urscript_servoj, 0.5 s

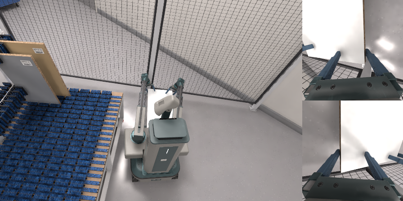R joints 16 117 131 22 -99 -7, 661 -250 276, -6 41 -91, 13 91 40, 80. L joints -9 154 154 23 -96 2, 713 -29 276, -16 -37 -91, 11 91 -39, 80. Torso joints 6. Camera -801 306 2076, 60 -14 -79, -10 -99 10
servoj([0.2755, 0.117, 0.131, 0.3895, -1.7332, -0.1285]) # right
rq_move(0) # right
servoj([-0.1546, 0.154, 0.154, 0.4078, -1.6700, 0.0344]) # left
rq_move(0) # left
set_torso([0.006])

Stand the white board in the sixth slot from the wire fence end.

servoj([0.2808, 0.115, 0.129, 0.4364, -1.7312, -0.1515]) # right
rq_move(1) # right
servoj([-0.1521, 0.153, 0.153, 0.4533, -1.6556, 0.0362]) # left
rq_move(1) # left
